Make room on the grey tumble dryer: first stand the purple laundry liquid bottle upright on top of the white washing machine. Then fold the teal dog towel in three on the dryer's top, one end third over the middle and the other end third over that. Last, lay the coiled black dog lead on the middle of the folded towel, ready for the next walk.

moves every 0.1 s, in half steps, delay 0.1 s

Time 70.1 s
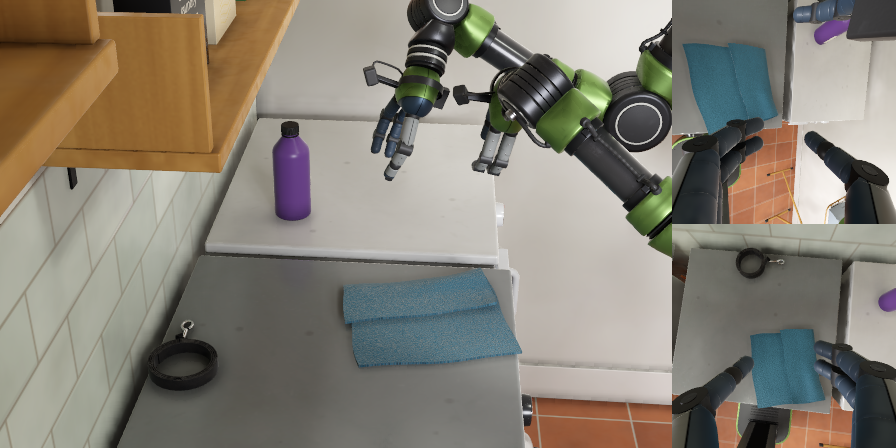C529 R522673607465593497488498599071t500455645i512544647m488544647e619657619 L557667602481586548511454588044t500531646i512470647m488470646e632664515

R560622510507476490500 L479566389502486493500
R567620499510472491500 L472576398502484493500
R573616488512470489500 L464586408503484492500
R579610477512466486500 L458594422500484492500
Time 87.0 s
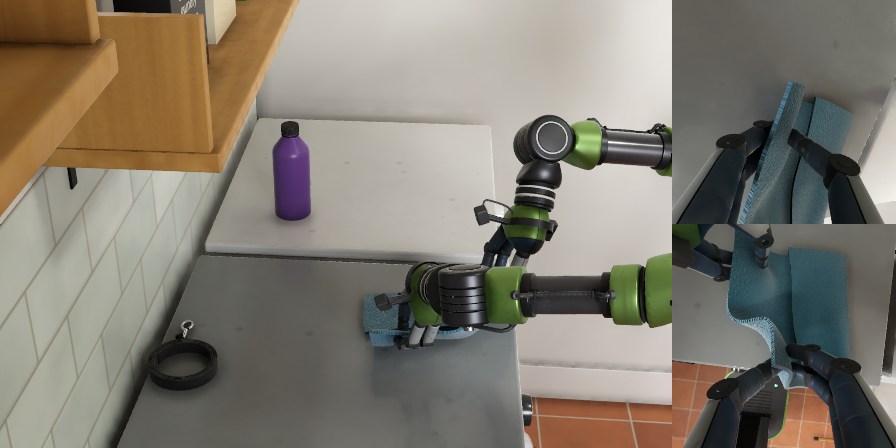C529 R561718591464593507490488599000t500494643i512510646m488510646e666665617 L525730580476589538479457588000t500510647i512494648m488493648e619661516

R491524470505526514500 L467480508490516504500
R493524469505526514500 L467482508490516504500
R491524470504526513500 L467480508491516505500
R493520474502522511500 L469482507490514507500
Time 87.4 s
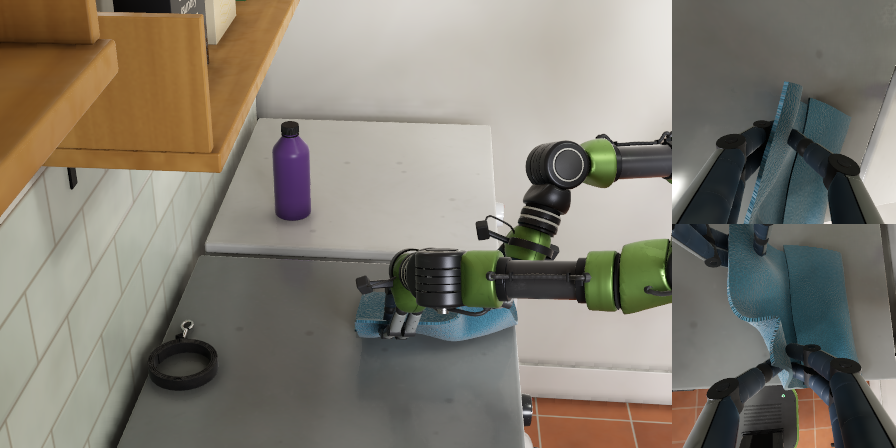C529 R559722586459590517507485599000t500494643i512510646m488510646e667665618 L520727582477591535489462592000t500509647i512494648m488493648e611658518

R494514478502518511500 L473484506491512505500
R498508486 L483488505494508503500
hold
L500496500499502501500
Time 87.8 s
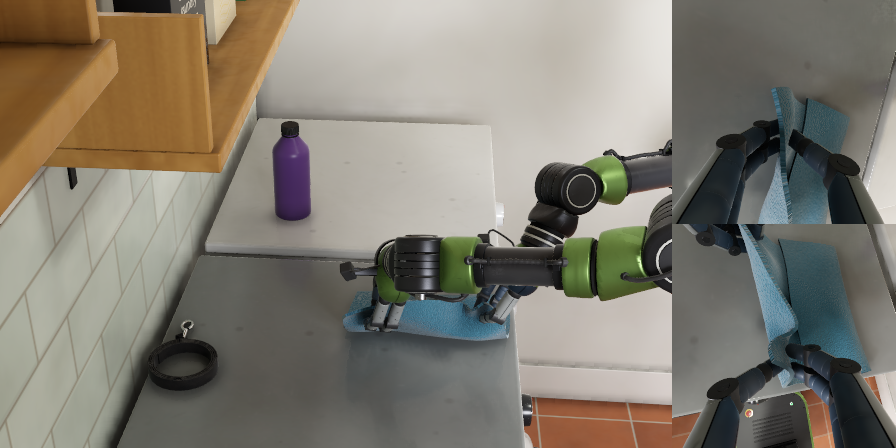C529 R558725583456587522518484597000t500494643i512510646m488510646e666665619 L515725582477592532496466594000t500509647i512494648m488493648e607655520

R503500500
hold
hold
hold
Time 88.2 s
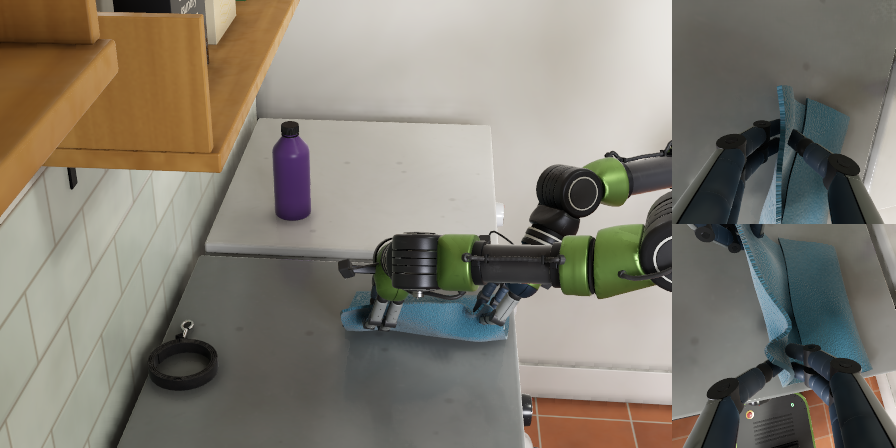C529 R558725583456587522518484597000t500494643i512510646m488510646e666665619 L515725582477592532497467594000t500509647i512494648m488493648e607655520

R505498509493498501500 L502496517494502503500
R508496517486496505500 L504494534486502505500
R513496532477494507500 L508494550478504506500
R515498540468492510500 L509494554476504509500
R516502547467490511500 L510498556476506509500
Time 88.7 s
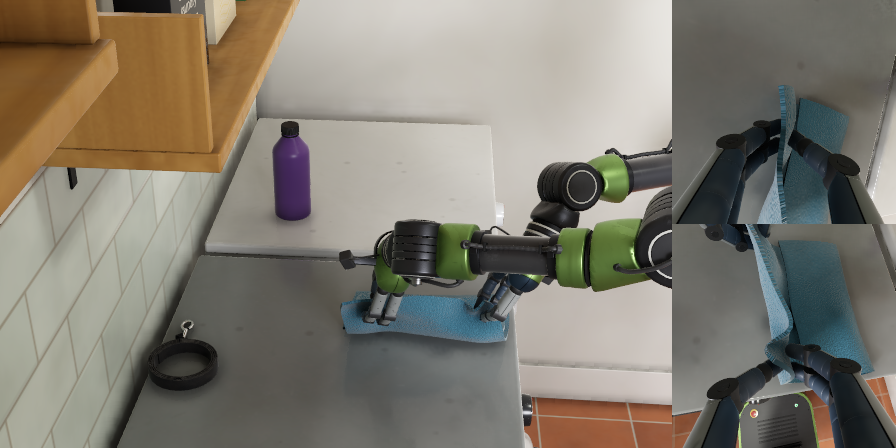C529 R559724586453587513515494599000t500494643i512510646m488510646e672664619 L515724588475594524499474597000t500509646i512494648m488493648e606654524

R515508549467492511500 L509502554476506509500
R511512547471492510500 L508508553474506507500
R508518544473494509500 L508512550474504507500
R504518540477494507500t500508496 L508516547477504507500
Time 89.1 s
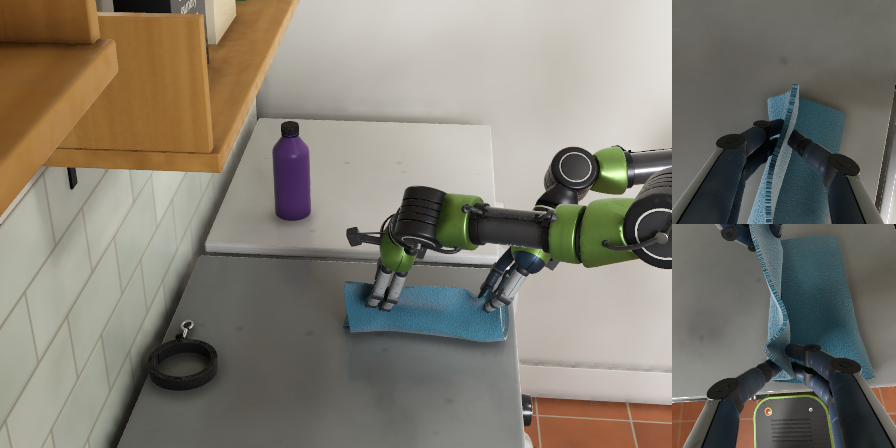C529 R561726594448585494510513599000t500494643i512510646m488510646e677663615 L517725597471595511503490599000t500509646i512494648m488493648e603651532

R506520536481494506500 L507520543480504508500
R506522530484496506500 L507522537481504506500
R506522527486496505500 L507524531483504505500
R505524523487496504500 L506524527486502505500
